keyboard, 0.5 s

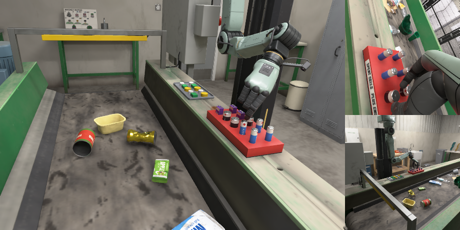R 268 315 744, -21 97 15, -51 2 -86, 20, tips 20 29 148, 20 83 150, 8 53 88, -13 48 80. Base. Camera 590, 2 41 91, 100 -5 0

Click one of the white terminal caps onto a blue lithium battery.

> a1 r14 x1 middle 0 -1 1
